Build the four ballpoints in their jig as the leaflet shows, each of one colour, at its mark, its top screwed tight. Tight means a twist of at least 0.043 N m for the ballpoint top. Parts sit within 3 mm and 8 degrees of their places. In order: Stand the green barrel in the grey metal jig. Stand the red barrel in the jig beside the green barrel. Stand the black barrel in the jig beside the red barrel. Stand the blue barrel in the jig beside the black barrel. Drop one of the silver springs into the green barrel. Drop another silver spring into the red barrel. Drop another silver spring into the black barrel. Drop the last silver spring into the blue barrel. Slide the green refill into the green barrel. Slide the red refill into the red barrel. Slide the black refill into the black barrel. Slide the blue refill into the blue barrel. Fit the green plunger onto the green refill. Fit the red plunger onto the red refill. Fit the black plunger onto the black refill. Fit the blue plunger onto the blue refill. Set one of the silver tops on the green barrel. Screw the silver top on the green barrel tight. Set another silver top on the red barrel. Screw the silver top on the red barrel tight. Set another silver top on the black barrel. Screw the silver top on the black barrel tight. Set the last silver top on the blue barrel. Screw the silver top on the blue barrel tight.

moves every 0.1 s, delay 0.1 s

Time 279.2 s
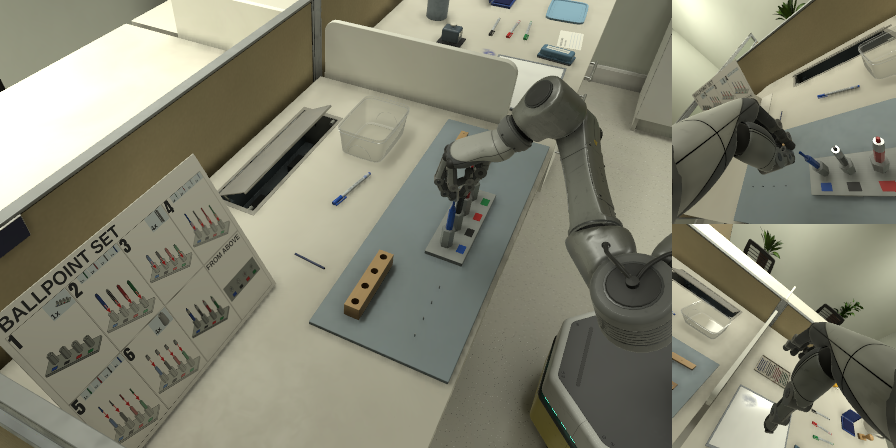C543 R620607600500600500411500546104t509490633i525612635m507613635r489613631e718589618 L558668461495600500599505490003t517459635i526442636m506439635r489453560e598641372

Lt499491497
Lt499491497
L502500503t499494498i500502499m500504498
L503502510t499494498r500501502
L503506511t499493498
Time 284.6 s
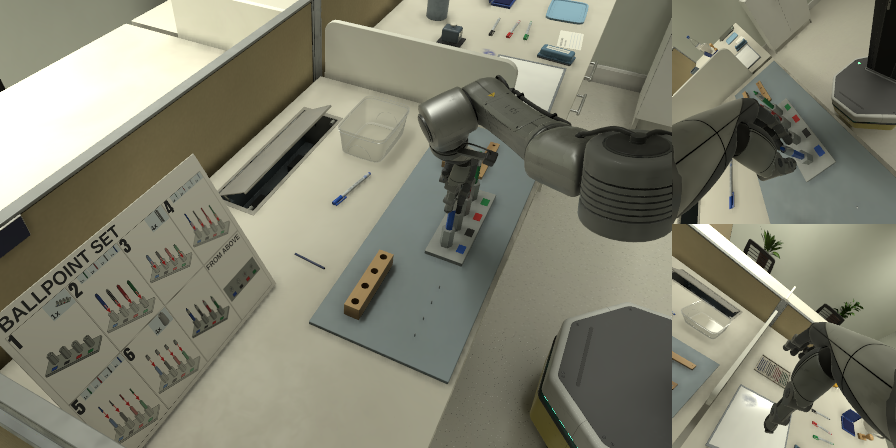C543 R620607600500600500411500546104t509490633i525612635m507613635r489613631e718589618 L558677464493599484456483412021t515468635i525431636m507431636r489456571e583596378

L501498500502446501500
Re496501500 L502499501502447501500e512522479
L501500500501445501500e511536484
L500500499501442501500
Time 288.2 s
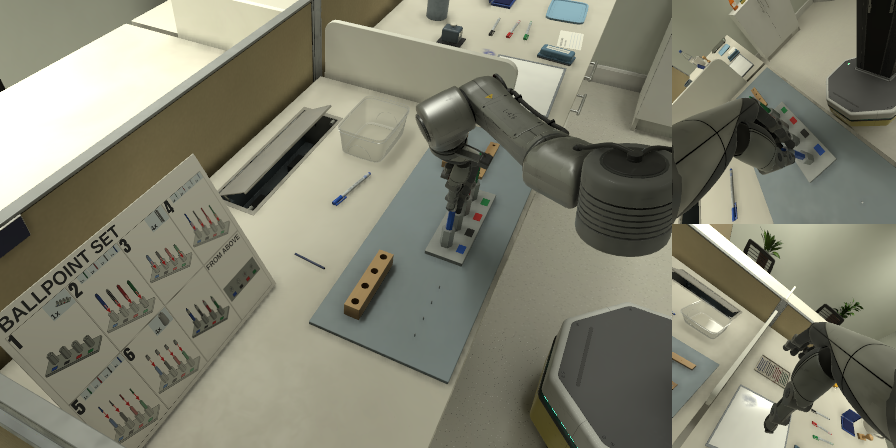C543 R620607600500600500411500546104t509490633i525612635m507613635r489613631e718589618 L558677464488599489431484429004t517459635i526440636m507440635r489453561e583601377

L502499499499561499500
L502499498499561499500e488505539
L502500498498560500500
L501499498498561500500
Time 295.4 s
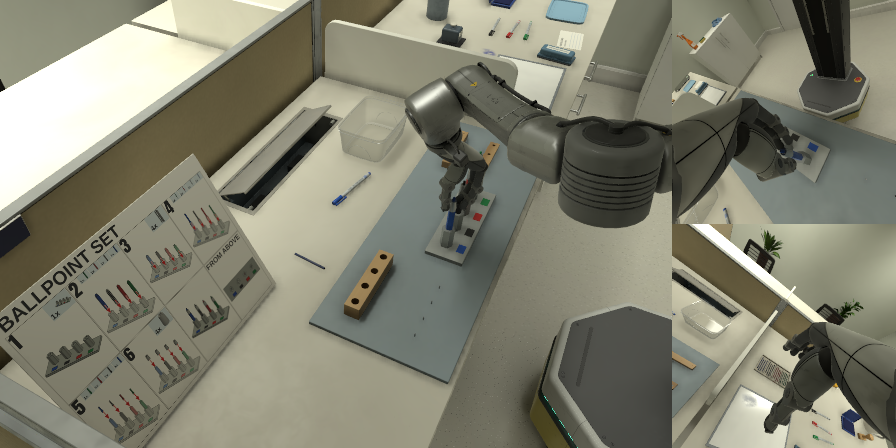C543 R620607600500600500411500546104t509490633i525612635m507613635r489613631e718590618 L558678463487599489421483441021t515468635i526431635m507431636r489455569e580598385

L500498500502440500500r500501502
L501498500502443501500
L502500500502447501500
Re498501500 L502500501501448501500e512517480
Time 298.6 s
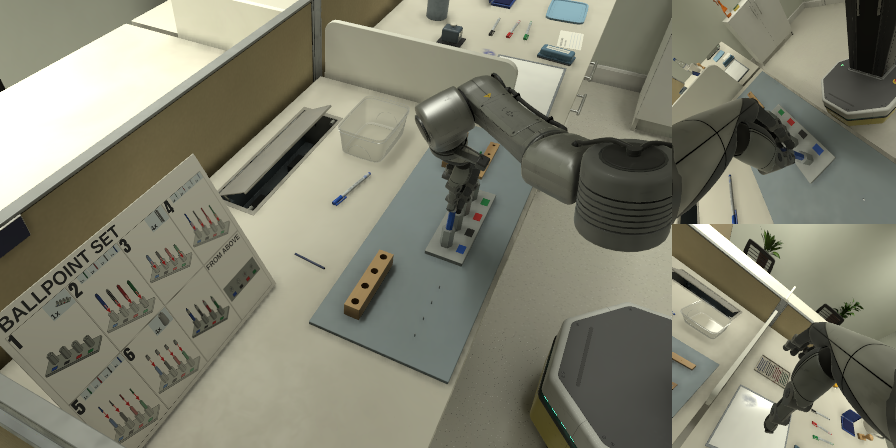C543 R620607600500600500411500546104t509490633i525612635m507613635r489613631e718590618 L558678463487599491427484434004t517460635i526441635m507439636r489454560e583600378

L502499498498561499500t500490497
L501499498498561499500t500489497
L500499498498560500500t500489497i499504499
L500499498499560500500t500489497e493500529
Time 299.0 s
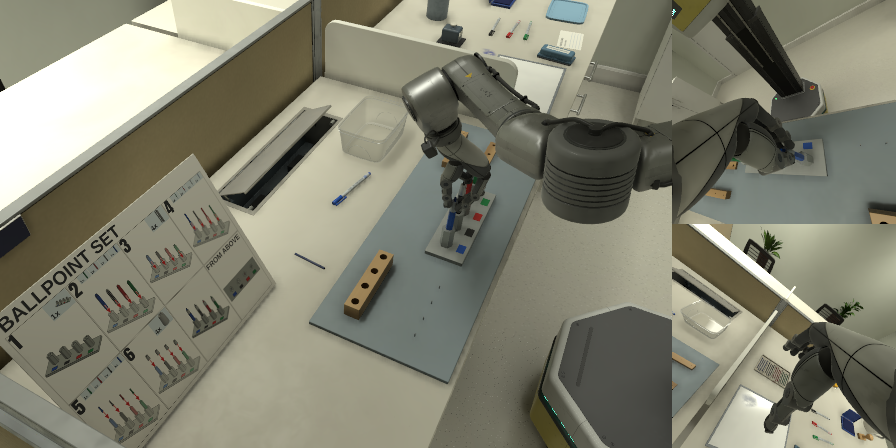C543 R620607600500600500411500546104t509490633i525612635m507613635r489613631e718590618 L558678464484599501401484501004t517460634i526441635m507439636r489454560e578602392

L500499498499560501500t500489497
L500500498499560501500t500490496
L499499499498558501500t500492497i499503499m500506498e496487516
Re499499500 L500499499498540501500t500497499i500501499m500502499
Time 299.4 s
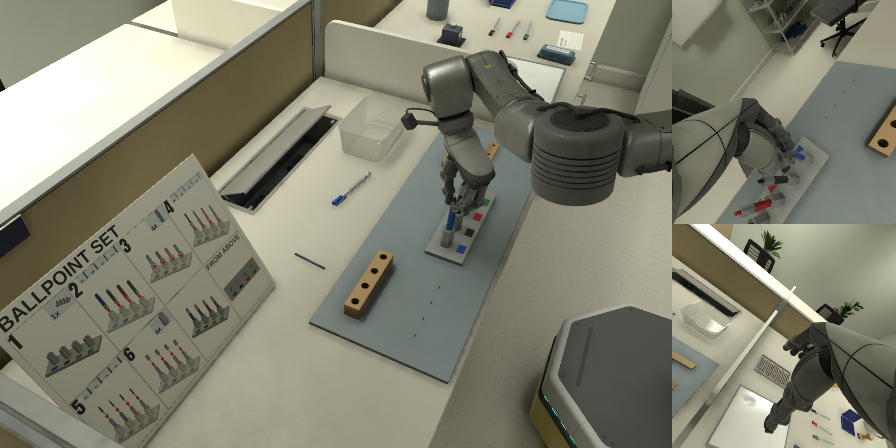C543 R620607600500600500411500546104t509490633i525612635m507613635r489613631e718590618 L558678464492599514444484581004t517460634i526441636m507439636r489454560e576602399

L500499499499515501500t500500501i500499500m500499500
L501500499500482500500
L501500499500457500500t500501500i500499500m500499500
L501499500500443500500i500499500m500498500e501503496
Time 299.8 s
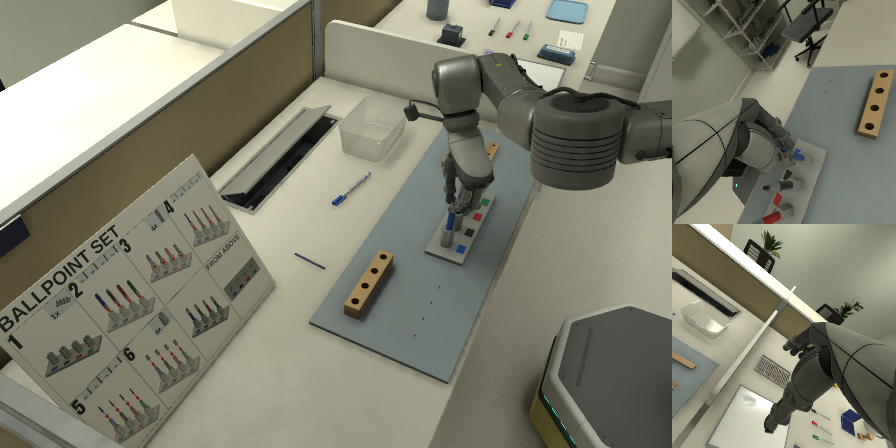C543 R620607600500600500411500546104t509490633i525612635m507613635r489613631e718589618 L558678464493599514456484589007t516462635i526439636m507438636r489454560e575598402

L501499500500440500500t500502499i500497500m500497500
L502499499500439500500t499506499i500493500m500493500r500501503
L502499499501439500500i500493500m500494499r500501506e505499477
L501499500501440500500m500497499r500501506
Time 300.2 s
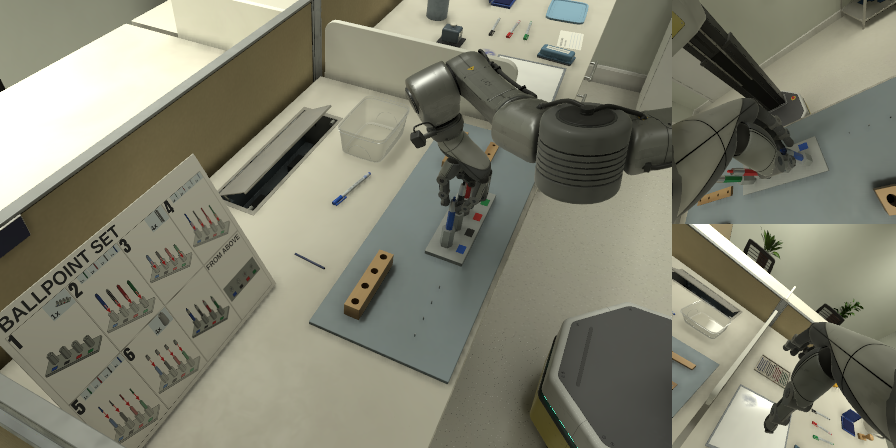C543 R620608600500600500411500546104t509490633i525612635m507613635r489613631e718589618 L558678464484599504406484529013t516464634i526436635m507434636r489454561e576600397

L501499500501440499500t500501500r500501506
L500498500501439500500r500501505e511493467
L500499500501439500500r500501504
L500499500502440500500
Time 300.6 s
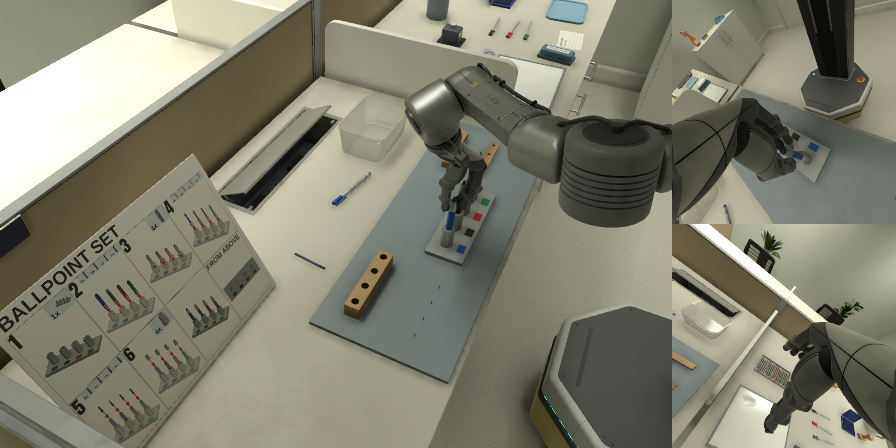C543 R620607600500600500411500546104t509490633i525612635m507613635r489613631e718589618 L558678463487599488423483439021t516468634i526431635m507430635r489456570e580597385

L501500499502441501500
L501498500502444501500e513490474
L502499500502447501500
Re499500500 L502499501502448500500e512518480
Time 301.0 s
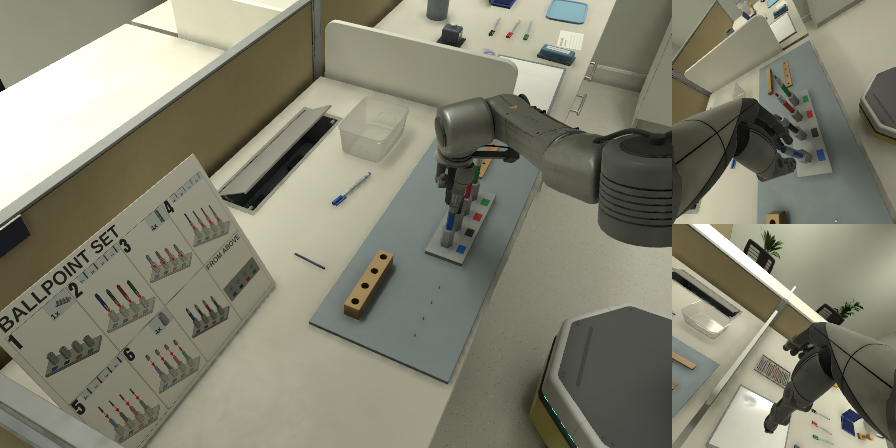C543 R620607600500600500411500546104t509490633i525612635m507613635r489613631e718589618 L558678463497599483483483403021t516468634i526431635m507430635r489456571e585593372

L501500501501446501500e511536483
L500499499501443501500
L500499499501441502500
L500499500501440502500
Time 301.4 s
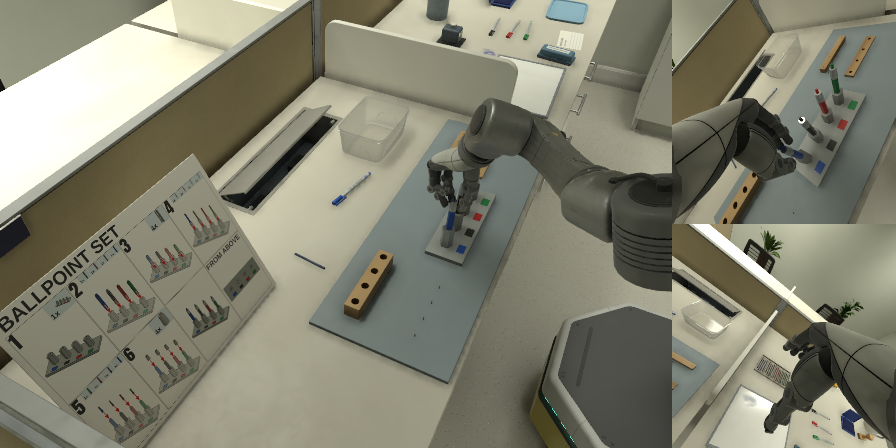C543 R620607600500600500411500546104t509490633i525612635m507613635r489613631e718589618 L558678463511599488563483424021t516468634i526431635m507430635r489456571e589602366

L500499500500440501500
L500499500500450501500t500497500i500503500m500503500
L501499500499472501500t501495500i500505500m500505500
L501499500499490501500i500505500m500505500
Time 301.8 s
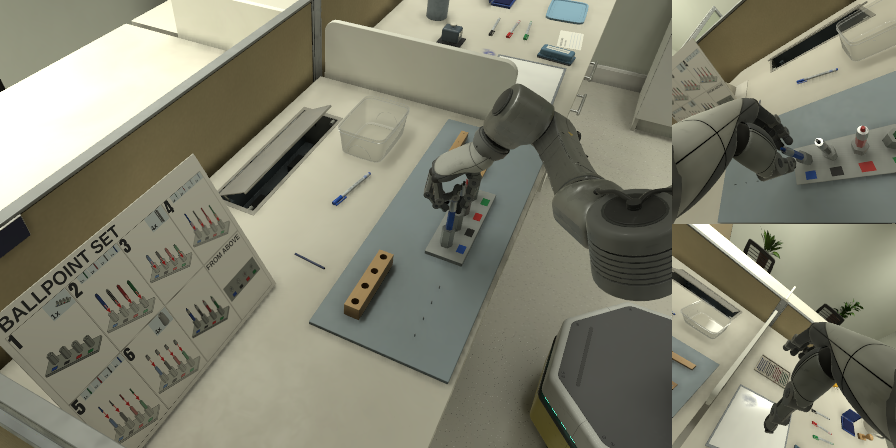C543 R620607600500600500411500546104t509490633i525612635m507613635r489613631e718589618 L558678464516599498597484482020t516467634i526432636m507431635r489456571e588613371

Lt501496500i500506500m500505500
Lt501496500i500506500m500505500
Lt501496500i500506500m500505500
Lt500499500i500502500m500501500
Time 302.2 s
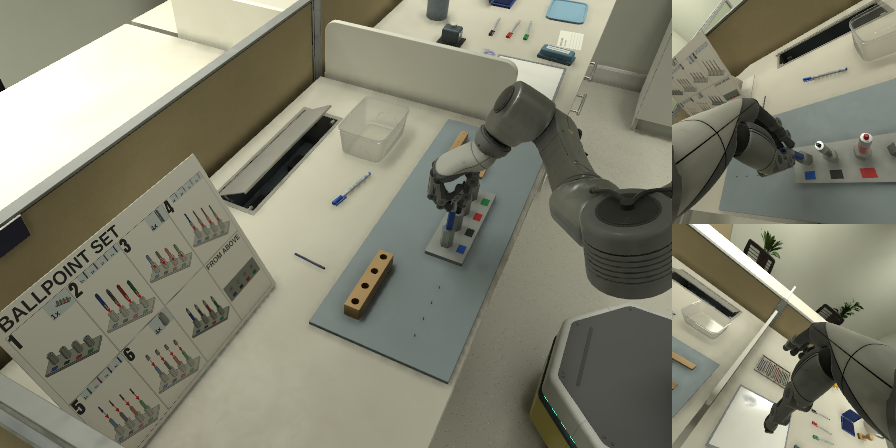C543 R620607600500600500411500546104t509490633i525612635m507613635r489613631e718589618 L558678464516599499598484491007t516462634i526439636m507438636r489456571e587614373

Lt500495498i499502498m499502498r500500499
Lt501490497i498504498m499504498r500500497
L501499499500510500500t501490497m500504498
L501499500500531500500t501491497i499505498m500504498r500500497e504485488
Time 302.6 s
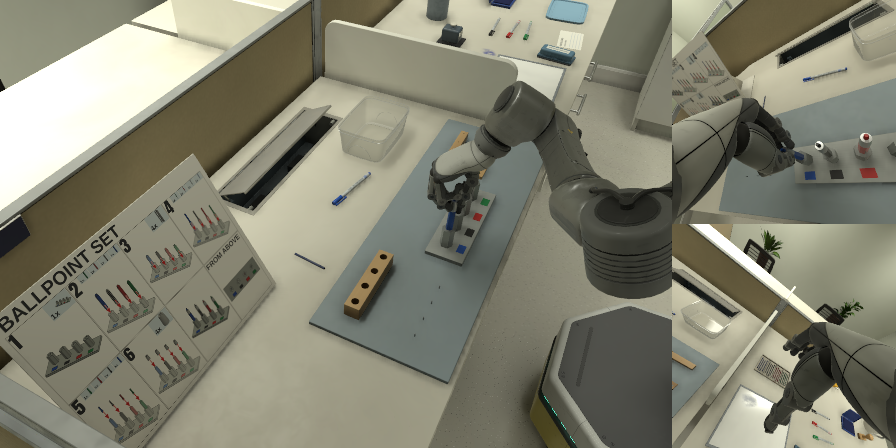C543 R620607600500600500411500546104t509490633i525612635m507613635r489613631e718589618 L558678464516599499598484490005t517460634i526440636m506439635r489456569e587614373

L502500500500549500500t500491497i499506498m500505498r500500497
L502499500500556500500t500491497r500500497
L502499500501557499500t500491497r500500497
L502499500501557499500t500491497r500499497
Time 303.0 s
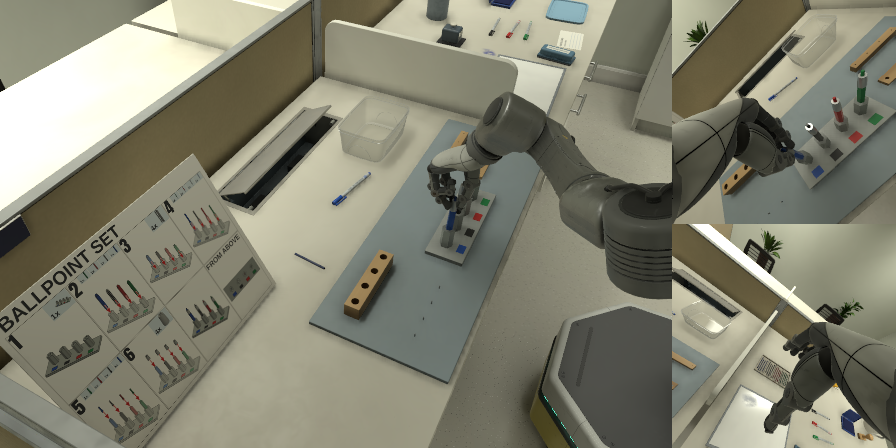C543 R620607600500600500411500546104t509490633i525612635m507613635r489613631e718589618 L559678464511599488571484431005t517460634i526440636m507439635r489456565e589607367

L502499500501557499500t500491497r500499497
L502499500501556500500t500491497r500499497
L502499500501555499500t500491497r500499498
L502499499501555499500t500491497
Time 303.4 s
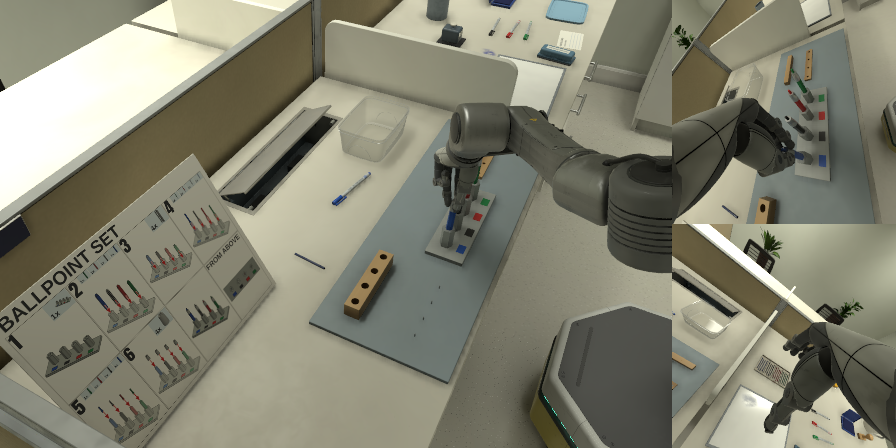C543 R620607600500600500411500546104t509490633i525612635m507613635r489613631e718589618 L558678464499599484500484401004t517460634i526440636m507440635r489455561e588598368

L502499499500557499500t500491497r500498499
L502499499500558499500t500491497e484508534
L502500500499558499500t500491497
L502499499499557499500t500491497
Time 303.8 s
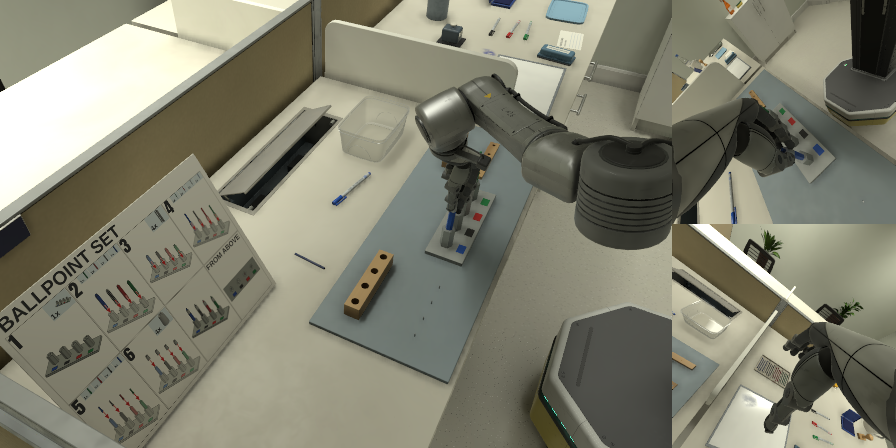C543 R620607600500600500411500546104t509490633i525612635m507613635r489613631e718589618 L558678464488599490429484431004t517460634i526440636m507439635r489453560e583599378

L502499499499557499500t500491497
L501499498499557500500t499491497e489506536
L501499498499558500500t499491498m500503499
L501499498498558500500t499491497m500502499e492501532
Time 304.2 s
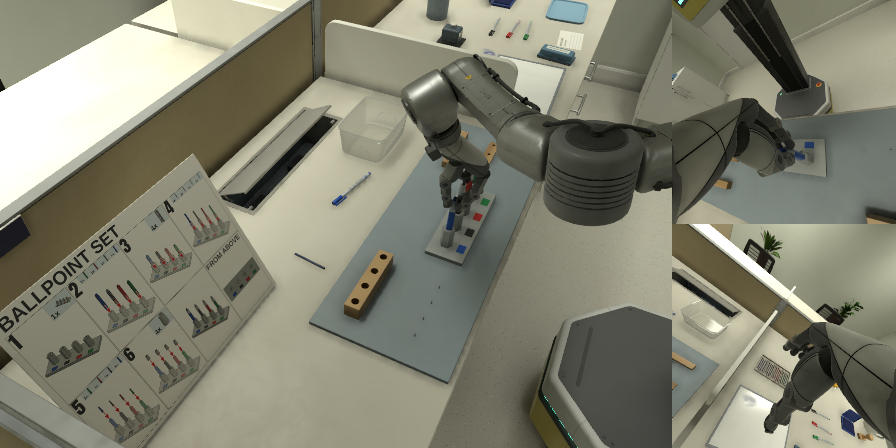C543 R620607600500600500411500546104t509490633i525612635m507613635r489613631e718589618 L558678464484599500402484493004t517460634i526440636m506441635r489453560e578602391

L501499498498558500500t499491497i498507497
L501499498499557501500t499491497
L501499498499549501500t499492497i498509497m501499500e497497514
L501499498499529500500t499492498i498508498
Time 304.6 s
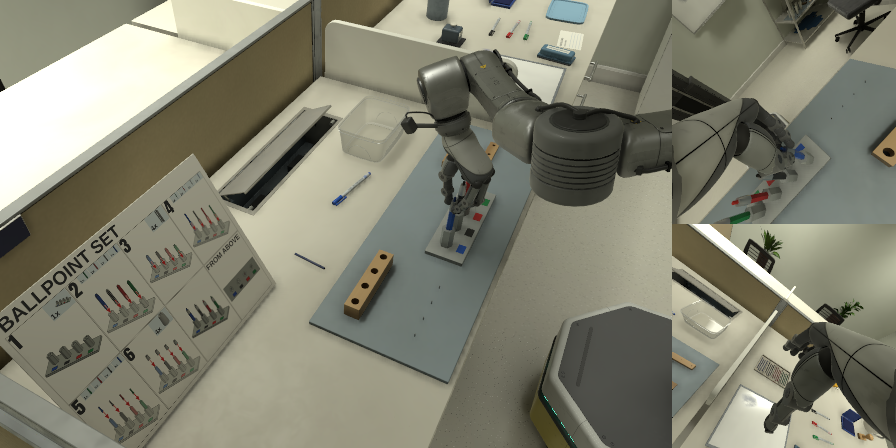C543 R620607600500600500411500546104t509490633i525612635m507613635r489613631e718589618 L558678464490599513434484573003t517460634i526439636m506443634r489453560e576603399

Lt499492497m501498501
L500499499t499491497i498509497
Lt499491497
Lt499495499i499505498
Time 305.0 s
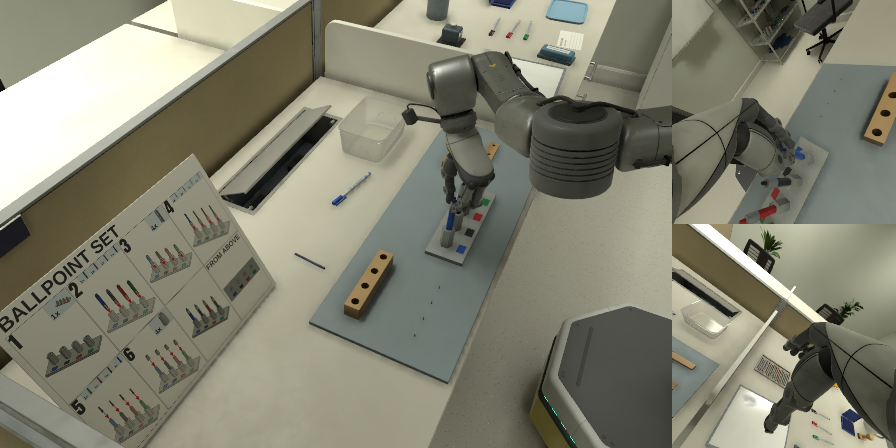C543 R620607600500600500411500546104t509490633i525612635m507613635r489613631e718589618 L558678464492599513446485583003t517460634i526439636m507443634r489453560e575601401

Lt500499500i500501500m500499500
L501499498500501501500t500501500i500499500
hold
Lt500501500i499499500m500498500
Li499498500m500498500
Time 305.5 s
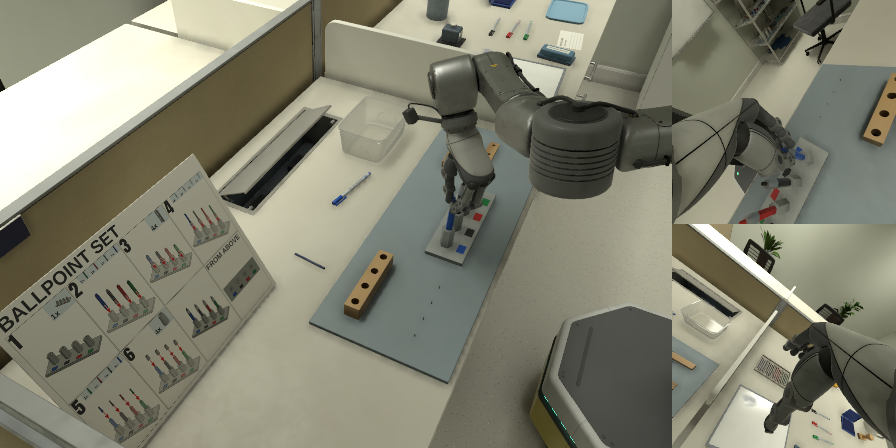C543 R620607600500600500411500546104t509490633i525612635m507613635r489613631e718589618 L558678464491599513447484583006t516462634i526437636m507442634r489453560e576601401

L500500499500492500500t499503499i500496500m500495500
L500502499500469500500t499507499i500493499m500490501r500502504
L500504498500449500500t499507500m500491502r500501505
L500504498500440500500t499503500i500497499r500501506
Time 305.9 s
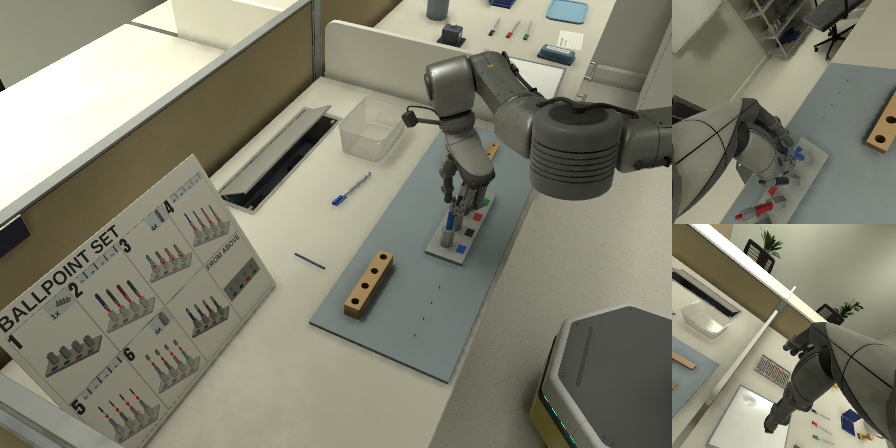C543 R620607600500600500411500546104t509490633i525612635m507613635r489613631e718589618 L558678464489599511434484573015t516465634i526433636m507436634r489454561e576602401

L500503498500447500500t500497501i500505500m500502501r500502508e504503484
L500500499500469500500t501495500i500505500m500505500
L501499499501489500500t501495500i500505500m500505500
L501499500501498500500t501495500i500505500m500505500
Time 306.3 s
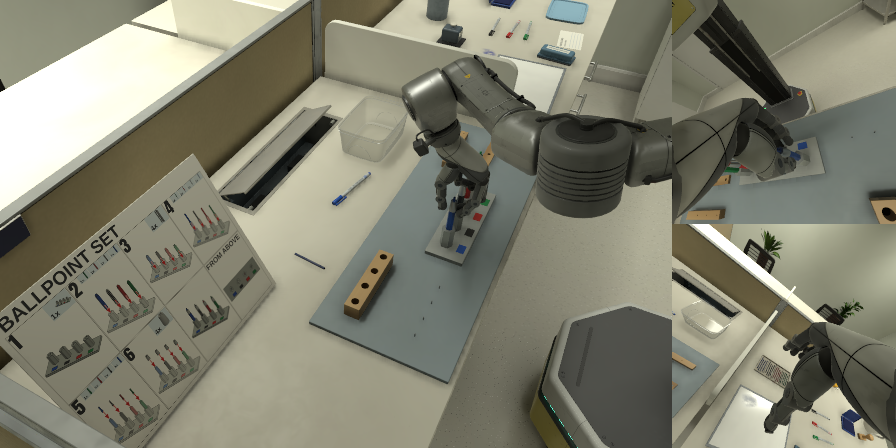C543 R620607600500600500411500546104t509490633i525612635m507613635r489613631e718589618 L558680463484599501402484515016t516466634i526434635m507434636r489456571e577603395

Li500505500m500505500
Lt500499500i500505500m500501500
Lt500502500i500506500m500500499
Li500505500
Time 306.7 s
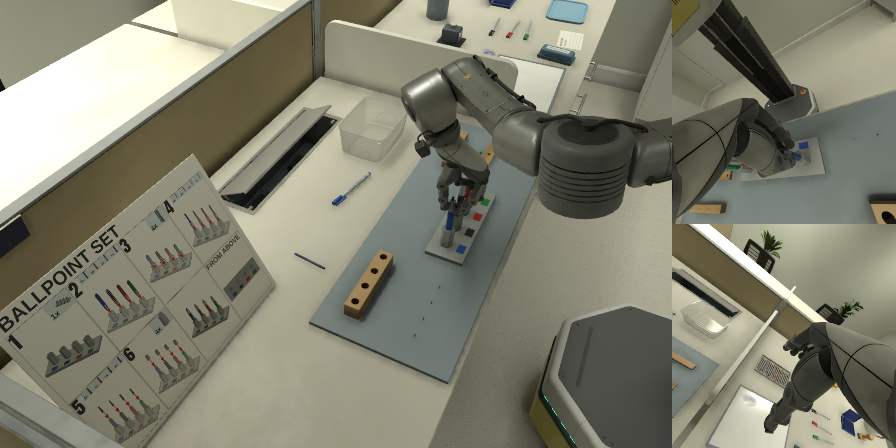C543 R620607600500600500411500546104t509490633i525612635m507613635r489613631e718589618 L558680463484599501402484513008t516463634i526439636m507437636r489456571e577603395

L501499499500499500500t501494499i499501499m500505499r500500499
Lt501489497i499501498m500507498r500500497
Lt501486496i499503498m500508497
Lt501484494i499506497m499510495r500500497
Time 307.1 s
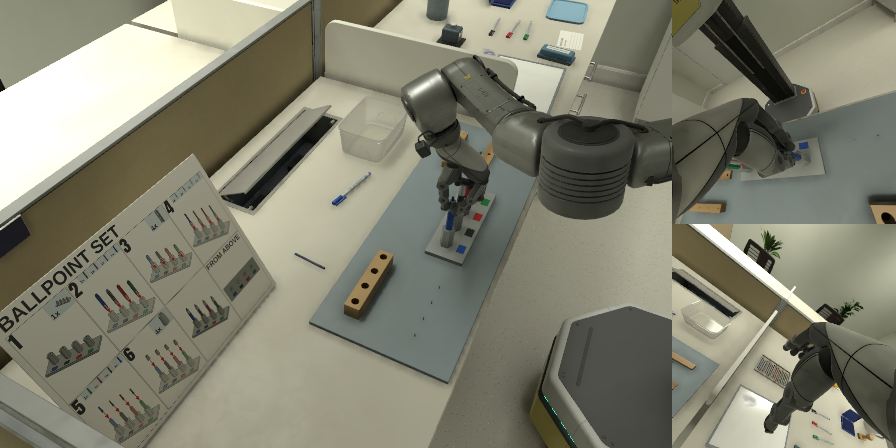C543 R620607600500600500411500546104t509490633i525612635m507613635r489613631e718589618 L558680463484599501402484512006t516462634i525444635m507437636r489456571e577603394

Lt501482493i498507497m499512494r500500497
Lt501482494i499505498m499513494r500500497
Lt501483494i499502499m499514493r500500497
L500500499500505500500t501483494r500499497
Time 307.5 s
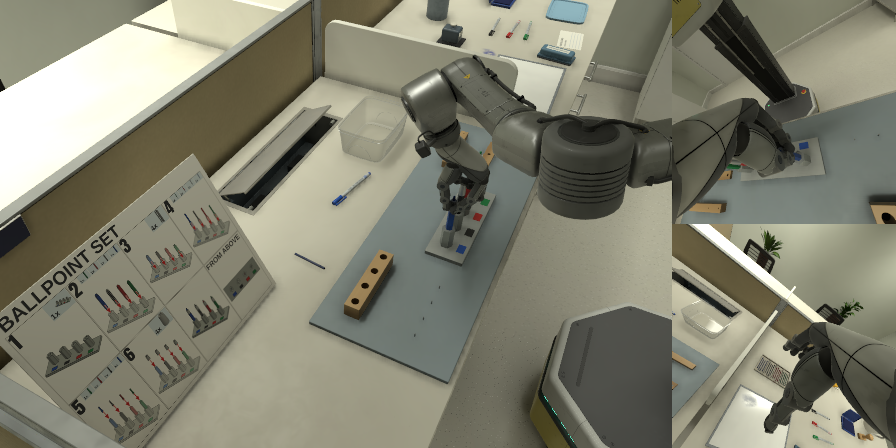C543 R620607600500600500411500546104t509490633i525612635m507613635r489613631e718589618 L558680463485599501402485512001t517459633i524447633m507437636r489456567e577603394

L499500498501521500500t501483494r500499497
L498500497501535500500t500483493r500499497
L498499498500541500500t500483494e497499515
L498499499500541501500t500484494i500502500m500513494r500499498
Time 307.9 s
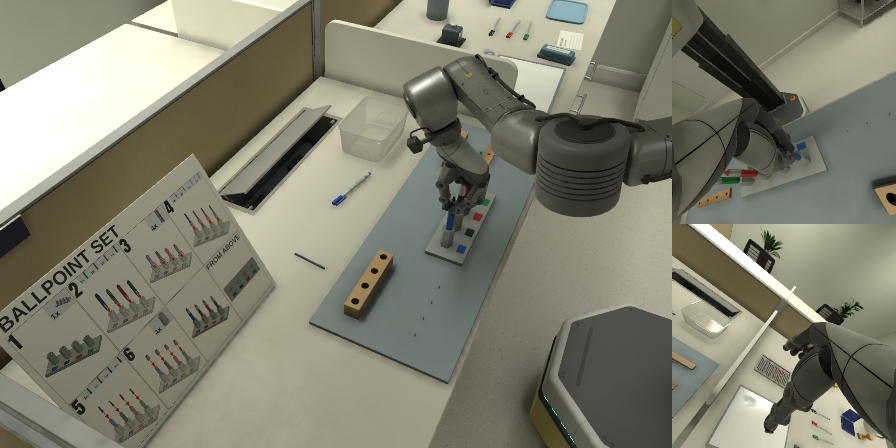C543 R620607600500600500411500546104t509490633i525612635m507613635r489613631e718589618 L557680463486599506408485537000t517459633i524447633m506437636r489455562e577604397

L498500498500541501500t500485494
L498500498499542501500t499485494r500499499
L497500498499542501500t499485494e498494508
L498499499500535501500t499485494i500500499m499516492e497483509
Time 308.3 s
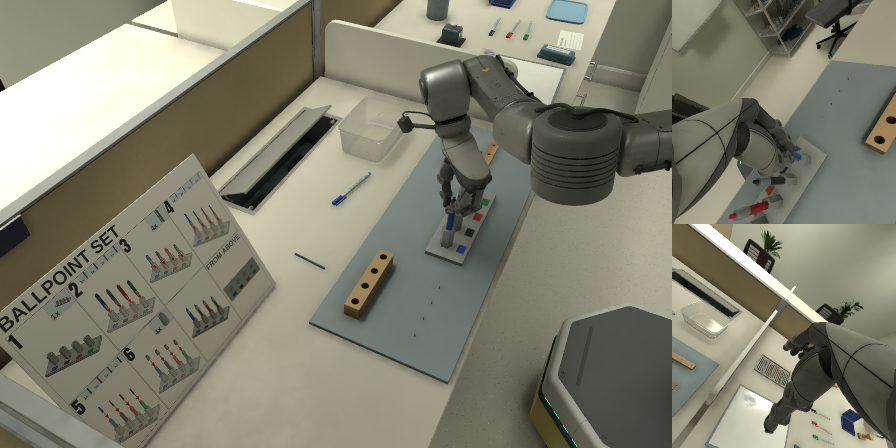C543 R620608600500600500411500546104t509490633i525612635m507613635r489613631e718589618 L557680463491599513438484577001t517458633i525447634m506436636r489454560e576603401

L499499499500520501500t498490496i500500499m499512494
L501499500t500491497i499503499m499507497
Lt500489496i499505499m500508497
Lt501487495i498506498m500509496
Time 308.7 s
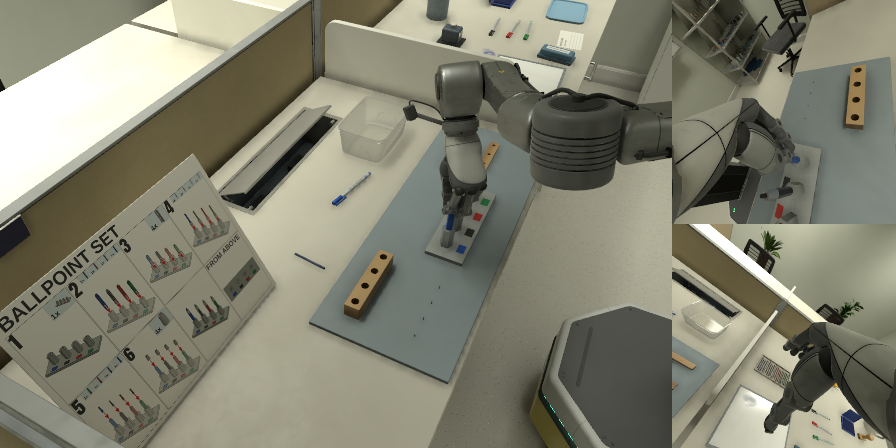C543 R620607600500600500411500546104t509490633i525612635m507613635r489613631e718589618 L556680463496599515474485595000t518454632i525445634m506441634r489454560e575599402

Lt500491497i499505498m500508497
L500500500t500494498i499503498m499507497
L499501501t500497499i500502499m499504499
Lt500499500i500501500m500501500
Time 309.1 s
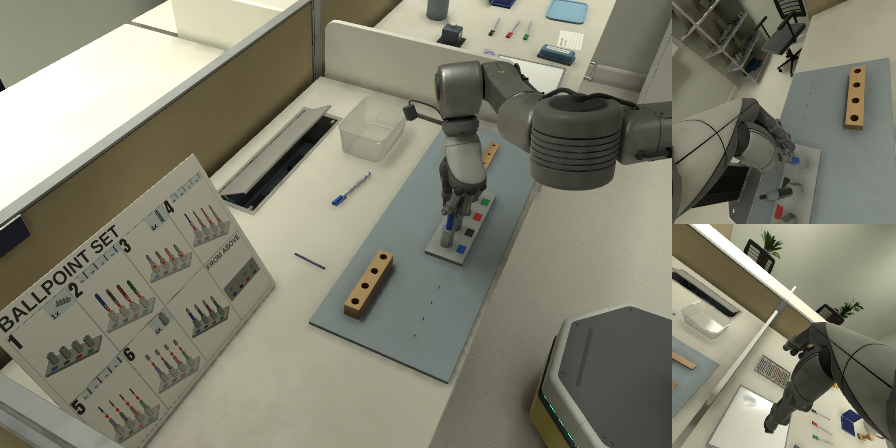C543 R620607600500600500411500546104t509490633i525612635m507613635r489613631e718589618 L556680462496599515474485595000t518453632i525444635m507441635r489454560e575598402

L500500503t500501500i499501500m501499500
L500500504t500502500i499500500
L500499504m500500499
L501495502t500502500i500499500m499501499
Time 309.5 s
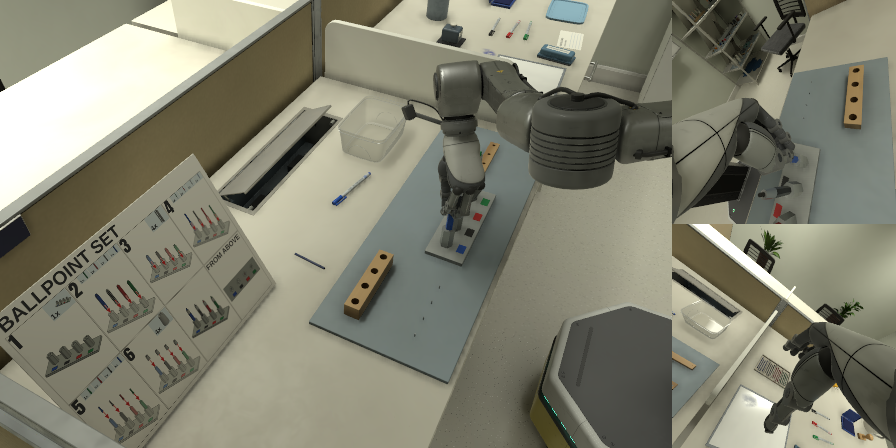C543 R620607600500600500411500546104t509490633i525612635m507613635r489613631e718589618 L555680463496599515474485595000t518454632i525443635m508437636r489454560e575599402

L501490501m499501499
L501484500t500499500m500503498
L501481500t500501500i500498500m500502498
L501482500t499506501i500492500m500498498r500501503
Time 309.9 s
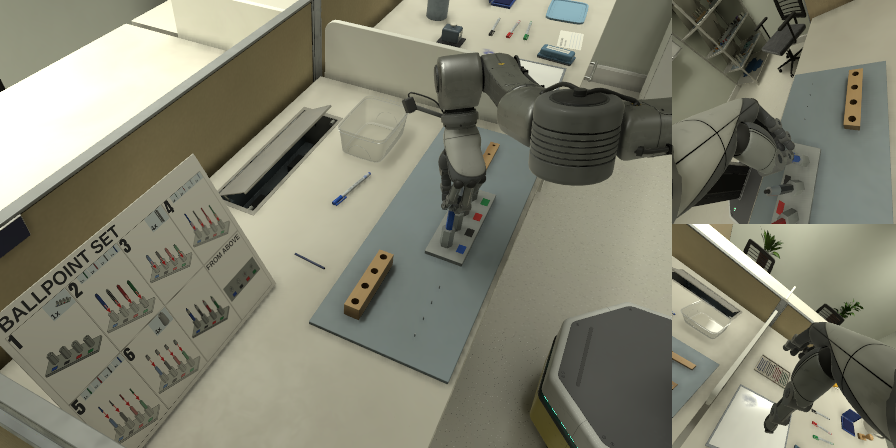C543 R620607600500600500411500546104t509490633i525612635m507613635r489613631e718589618 L555676464496599515474484595001t518456632i525442635m507435636r489454560e575597402

L501484499t499504501i500495500m499501499r500502504
L501484499t499507501i500493500m500496500r500501505
L501480499t499508501i500494500m500495501r500501506e500485502
L500474499t499508501r500501506e500475505
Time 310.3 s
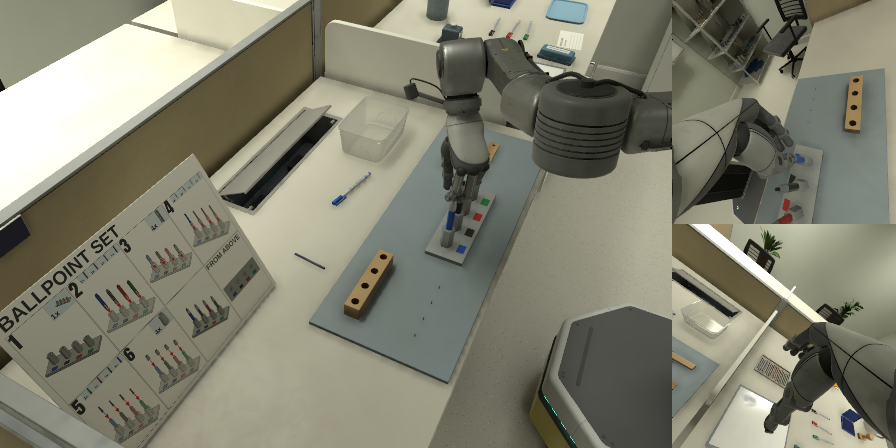C543 R620607600500600500411500546104t509490633i525612635m507613635r489613631e718589618 L555669464496599515474484595013t516462633i525434635m507433634r489455565e575593401

L501469499t499504501m500498501e501472504
L504465497t499505500i500496500m500497500r500500502
L508462496t499507500i500493500m500494500r500500501
L512463493t498509500i500491500m500491500r500500501e505474495
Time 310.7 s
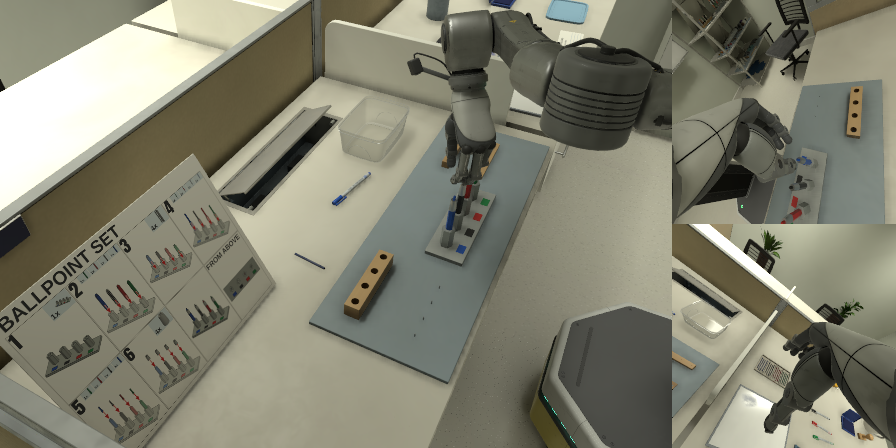C543 R620607600500600500411500546104t509490633i525612635m507613635r489613631e718589618 L556656464496599515474484595026t515470634i525428635m507429635r489456570e576583401

L514468492t498510500i500490500m500489500e506470496
L515475491t498511500i500489500m500489500e506477494
L514484492t498511500i500489500m500489500
L508493495t499508500
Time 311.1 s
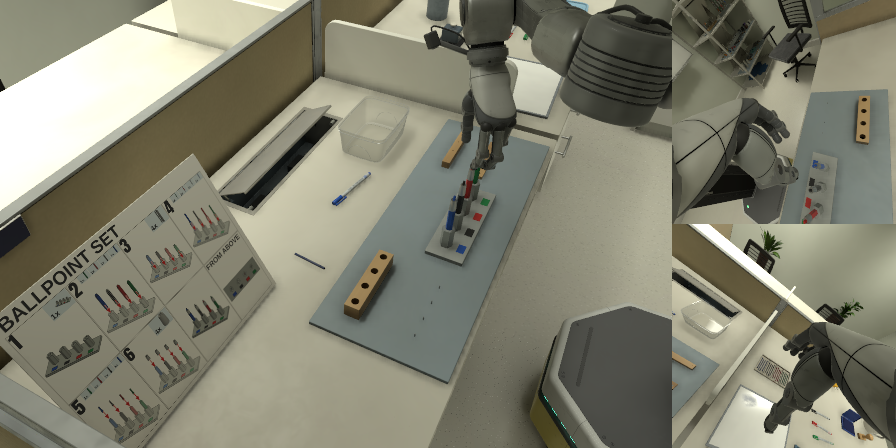C543 R620607600500600500411500546104t509490633i525612635m507613635r489613631e718589618 L562644461495599515474484595052t513483634i525415635m507415635r489456571e579572397

Lm500496500
hold
hold
hold
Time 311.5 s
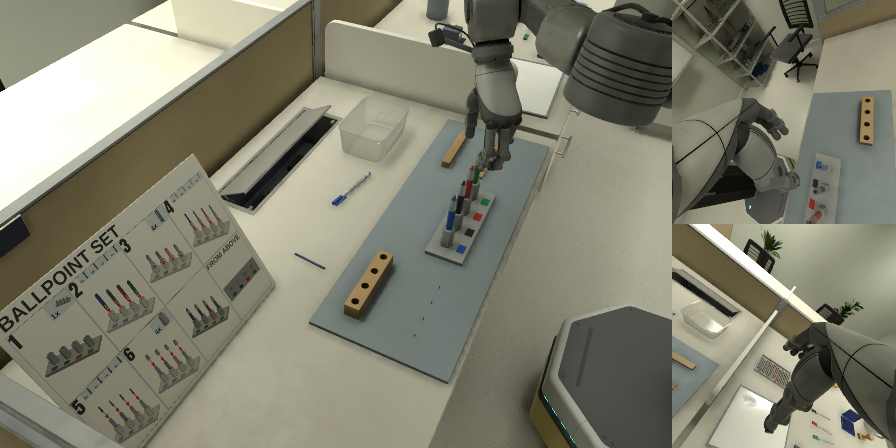C543 R620607600500600500411500546104t509490633i525612635m507613635r489613631e718589618 L563643460496599515474484595063t512489634i525410635m507409635r489456571e579571396

hold
hold
hold
L501499499
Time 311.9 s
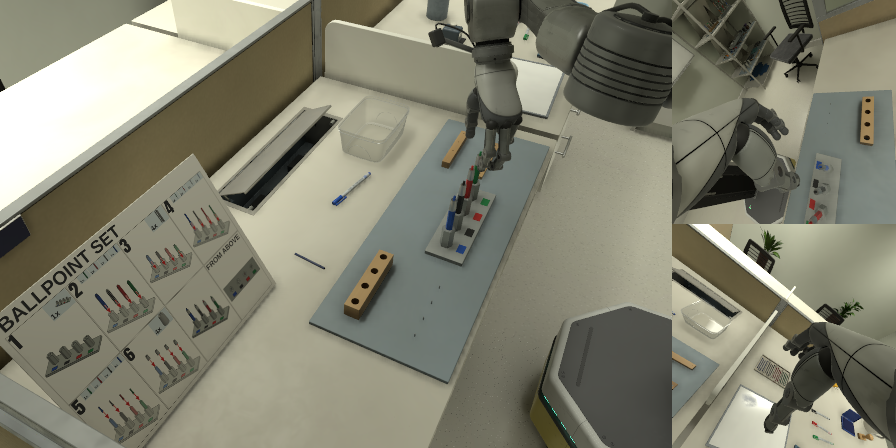C543 R620607600500600500411500546104t509490633i525612635m507613635r489613631e718589618 L563643460496599515474484595063t512489634i525410635m507409635r489456571e579571396

hold
hold
hold
hold
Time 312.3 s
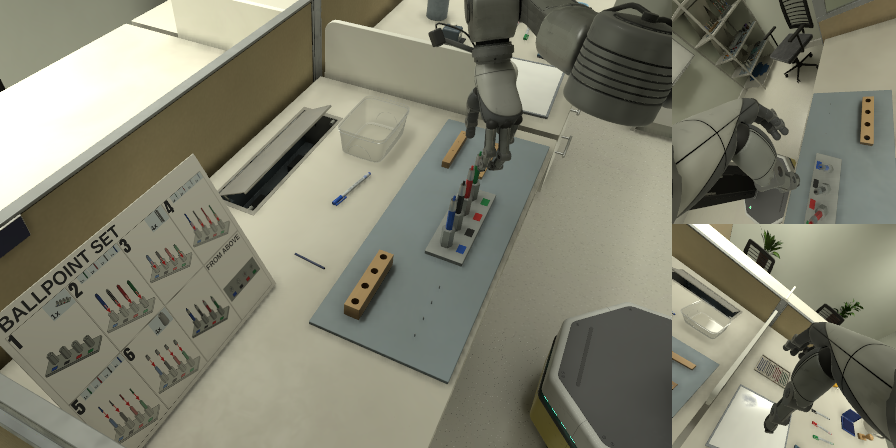C543 R620607600500600500411500546104t509490633i525612635m507613635r489613631e718589618 L563643460496599515474484595063t512489634i525410635m507409635r489456571e579571396

hold
hold
hold
hold
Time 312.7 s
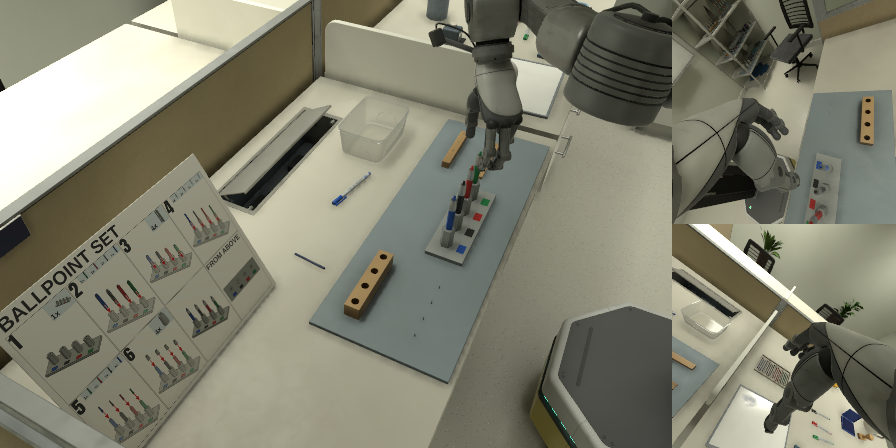C543 R620607600500600500411500546104t509490633i525612635m507613635r489613631e718589618 L563643460496599515474484595063t512489634i525410635m507409635r489456571e579571396

done
